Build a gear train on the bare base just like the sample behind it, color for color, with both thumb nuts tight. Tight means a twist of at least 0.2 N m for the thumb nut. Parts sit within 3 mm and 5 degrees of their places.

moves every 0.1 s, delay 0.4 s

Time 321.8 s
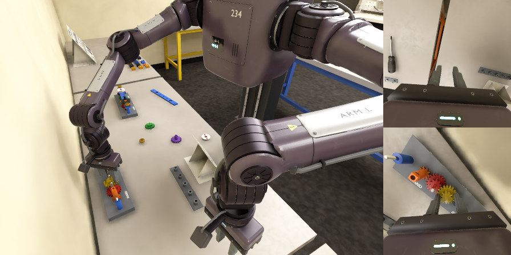C537 R424668384500600500402500519035e442561446 L520628305499600500440500580028e590536309

R502475508500502500500
R505476516500503500505
R506486530500505500500
R508498542500507500504
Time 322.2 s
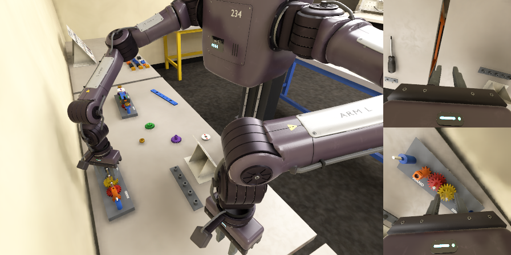C537 R424664384500600500402500519035e440559448 L520628305500600500440500580028e590536309

R510504547500508499500
R510504546500508499505e497498539
R510504545500508500500
R509504545500508500500
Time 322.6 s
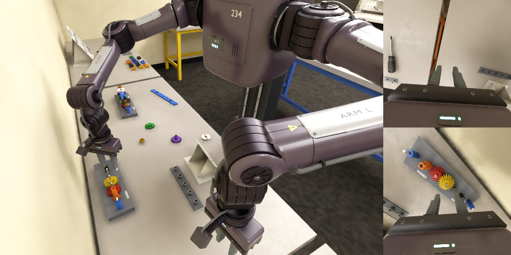C537 R425654390499600499403499524035e436555458 L520629305499600500440500580028e590536309

R509504546500508499503
R509503546500508500503
R510504546500508500500
R510504545500507500500
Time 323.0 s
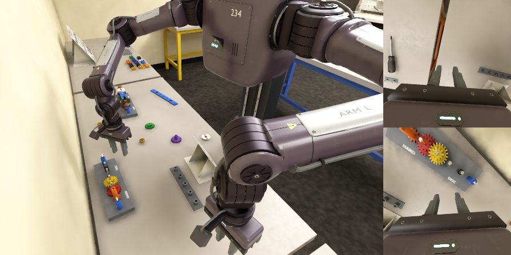C537 R430656413499600499407500537039e435554483 L520628305500600500440500580028e590536309

R510505545500506500500
R511505545500505500500
R511506545500503499504
R510506545
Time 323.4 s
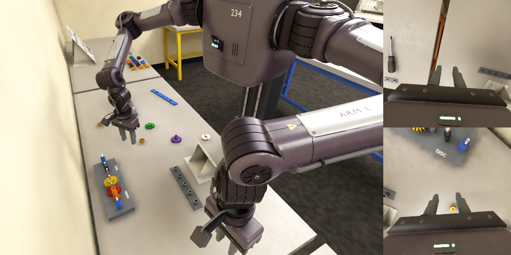C537 R434658431499600499412500547043e438553497 L520628305500600500440500580028e590536309

R510506545500500500497
R510506545
R510506545
R510507543500500500507
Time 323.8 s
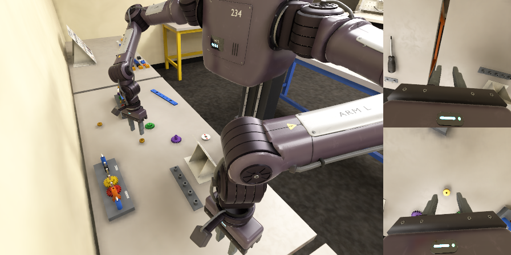C537 R438661451500600500416500554047e445549513 L520628305500600500440500580028e590536309

R508510537
R507514529
R504517517
R501519507
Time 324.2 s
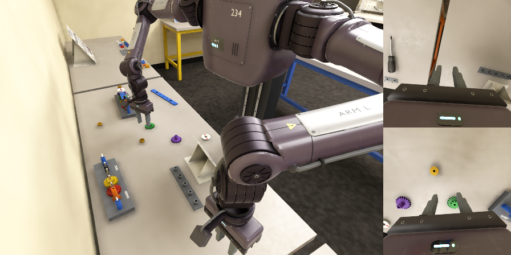C537 R443663471500600500416500554044e453542525 L520628305500600500440500580028e590536309

R501517501
R501512499
hold
R501501501
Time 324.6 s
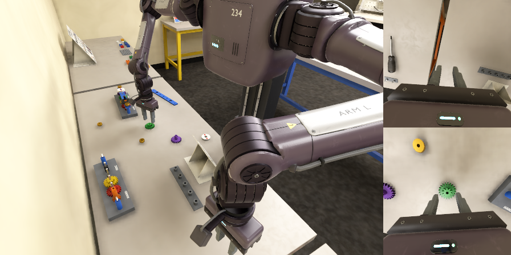C537 R445671484500600500416500554044e456541528 L520628305500600500440500580028e590536309

hold
hold
R501499500
hold
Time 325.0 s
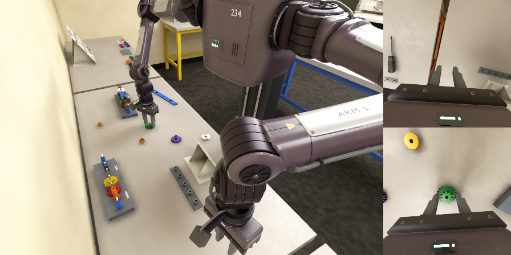C537 R445675484500600500416500554044e455543526 L520628305500600500440500580028e590536309

hold
hold
hold
R501499500
R501499499
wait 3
R500500499500500500492
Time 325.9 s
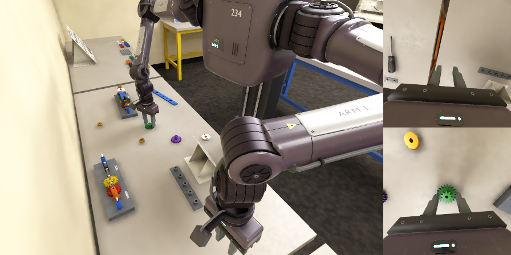C537 R445675484500600500416500554044e455543526 L520628305500600500440500580028e590536309

R500501499500500500460
R500500499500500500460
R501500500500500500460
R501499500500500500469
hold
